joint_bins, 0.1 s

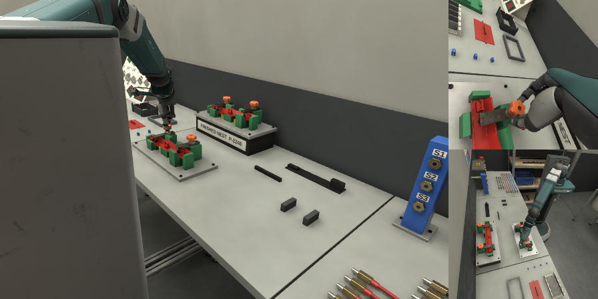R joints 39 65 59 19 0, 650 -463 77, 0 0 -100, 78 -63 0, 14, tips 12 26 125, 18 65 126, 7 45 71. Torso joints 736. Base. Camera -302 -76 445, 75 -51 -42, -55 -83 3

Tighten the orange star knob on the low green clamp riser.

128 128 128 128 128 37 127 124 129 128 132 129 128 128 128 128 128 128 128
